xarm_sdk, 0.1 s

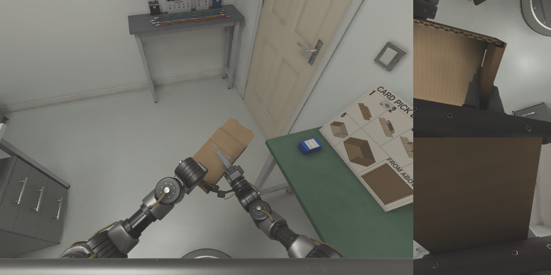R 537 -53 930, 82 54 20, -26 3 97, 73. L 441 46 894, 29 -2 -96, -72 65 -23, 9. Base. Head 0 53. Camera 124 0 1619, 60 0 -80, 0 -100 0
right.set_servo_cartesian([536.9, -53.1, 929.7, 78.4, 9.7, 121.7])
right.set_gripper_position(567)
left.set_servo_cartesian([441.0, 45.5, 893.5, -166.6, 10.2, -129.7])
left.set_gripper_position(69)
base.move(0.0, 0.0, 0.0)
head.move(-0.1, 53.4)

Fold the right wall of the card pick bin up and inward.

right.set_servo_cartesian([537.5, -55.8, 927.5, 78.1, 10.7, 121.4])
right.set_gripper_position(464)
left.set_servo_cartesian([440.0, 45.7, 897.4, -165.7, 10.0, -129.6])
left.set_gripper_position(32)
